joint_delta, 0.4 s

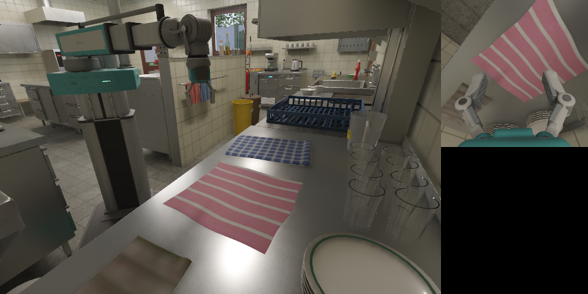R joints -40 91 115 0 -90 37, 573 443 244, 0 0 -100, -6 100 0, 59. Torso joints 789. Camera 1215 336 376, -89 23 -40, 26 97 -3

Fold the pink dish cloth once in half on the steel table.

R527528528501500320469
